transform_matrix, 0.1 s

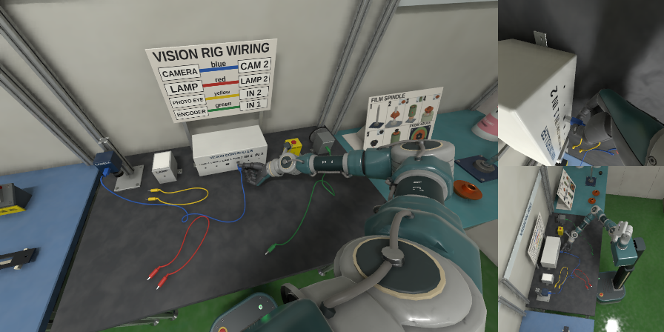R 553 -232 49, 69 72 -3, 1 -5 -100, 1, tips 18 35 125, 17 56 125, 7 45 63, -10 43 56, -22 42 51. Base. Camera 121 -41 631, 57 -30 -77, -47 -88 0
matrix: 0.724 0.009 0.690 0.553 -0.689 -0.055 0.723 -0.232 0.045 -0.998 -0.033 0.049; gripper: 0.001; thumb: 0.018 0.035 0.125; index: 0.017 0.056 0.125; middle: 0.007 0.045 0.063; ring: -0.010 0.043 0.056; little: -0.022 0.042 0.051
base: 0.000 0.000 0.000

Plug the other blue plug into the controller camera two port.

matrix: 0.729 0.023 0.684 0.555 -0.683 -0.034 0.729 -0.232 0.040 -0.999 -0.009 0.049; gripper: 0.000; thumb: 0.019 0.049 0.120; index: 0.019 0.043 0.120; ring: -0.010 0.043 0.055; little: -0.021 0.042 0.051
